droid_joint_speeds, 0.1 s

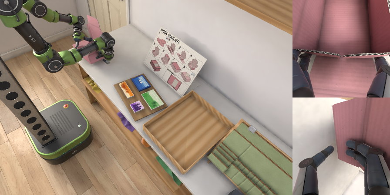R joints 2 5 89 5 -94 -92, 492 -125 97, -1 70 -71, -1 71 70, 27, tips 0 -26 146, 12 19 144, -12 17 144. L joints 8 25 33 36 -107 -40, 484 97 23, 8 -84 -53, -99 0 -14, 126, tips 0 86 139, 12 -86 138, -12 -75 145. Torso joints 731. Base. Camera 9 -1153 1089, 40 45 -80, 77 -63 4

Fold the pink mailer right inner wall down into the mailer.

[-0.37, 0.05, -0.12, -0.61, 0.02, 0.28, 0.70, 0.000, 0.000, 0.000, 0.000, 0.023, 0.003, 0.000, 0.015, -0.005, 0.00, 0.00, 0.00, 0.00, 0.00, 0.00, 0.00, 0.000, 0.000, 0.000, 0.000, 0.000, 0.000, 0.000, 0.000, 0.000, 0.000, 0.000, 0.000, 0.00]
